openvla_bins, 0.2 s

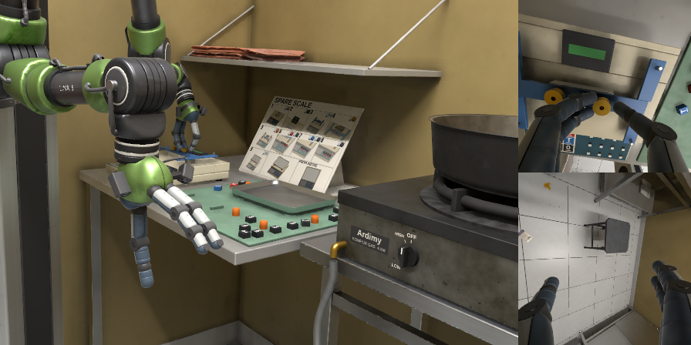R -111 115 733, 41 89 -19, 64 -43 -63, 126, tips 0 -75 146, 12 74 147, -12 74 147. L -235 -83 1808, -4 98 21, 72 18 -68, 24, tips 0 21 145, 12 -19 145, -12 -21 146. Base. Camera 423, 5 -98 -21

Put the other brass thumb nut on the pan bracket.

128 128 128 128 128 128 255 128 128 128 128 128 128 128 128 128 127 121 128 131 102 123 49 128 127 128 128 128 129 128 130 128 128 128 128
